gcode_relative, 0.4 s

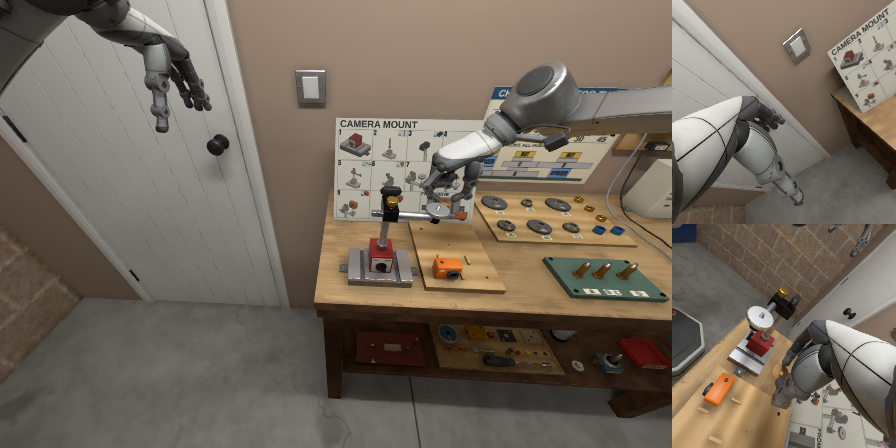R 600 -205 178, 1 0 -100, 1 100 0, 11, tips 16 31 122, 18 69 124, 7 47 75, -11 45 66. L 586 291 354, 0 0 -100, -100 0 0, 104, tips 9 10 133, 25 -112 135, 7 -113 135, -11 -113 131. Base. Camera 141 5 485, 77 4 -64, 5 -100 0

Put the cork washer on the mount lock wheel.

T1 G91 G1 X-47.9 Y28.5 Z47.7 A0.0 B0.0 C0.0 S7.3
T1 M100 (ring) 0.0 -1.0 0.9
T2 G91 G1 X-0.3 Y0.2 Z0.1
